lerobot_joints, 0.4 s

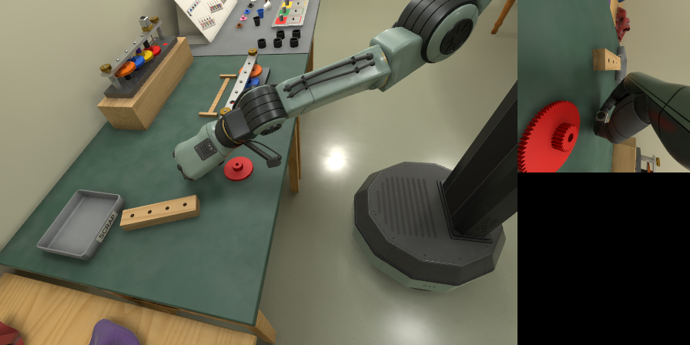R joints -33 29 60 -34 -42 -15, 753 305 840, 53 -47 -71, 66 75 0, 9, tips 20 36 148, 21 75 150, 8 54 75, -13 52 67. Torso joints 680. Base. Camera 450 665 1310, 24 -58 -78, -97 -20 -15
{"j1.pos": -32.9, "j2.pos": 29.2, "j3.pos": 60.1, "j4.pos": -34.4, "j5.pos": -42.2, "j6.pos": -15.4, "grip.pos": 8, "thumb_x.pos": 19.7, "thumb_y.pos": 36.0, "thumb_z.pos": 148.3, "index_x.pos": 20.7, "index_y.pos": 75.4, "index_z.pos": 150.1, "middle_x.pos": 8.2, "middle_y.pos": 53.8, "middle_z.pos": 75.4, "ring_x.pos": -13.4, "ring_y.pos": 52.0, "ring_z.pos": 67.4, "t1.pos": 680.0, "forward.pos": 0.0, "left.pos": 0.0, "turn_left.pos": 0.0}

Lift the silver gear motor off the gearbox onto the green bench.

{"j1.pos": -32.9, "j2.pos": 29.2, "j3.pos": 59.5, "j4.pos": -34.7, "j5.pos": -41.8, "j6.pos": -15.0, "grip.pos": 0, "thumb_x.pos": 20.5, "thumb_y.pos": 44.2, "thumb_z.pos": 146.2, "index_x.pos": 21.8, "index_y.pos": 66.1, "index_z.pos": 147.8, "middle_x.pos": 8.1, "middle_y.pos": 54.1, "middle_z.pos": 76.1, "ring_x.pos": -13.4, "ring_y.pos": 52.1, "ring_z.pos": 67.4, "t1.pos": 680.0, "forward.pos": 0.0, "left.pos": 0.0, "turn_left.pos": 0.0}
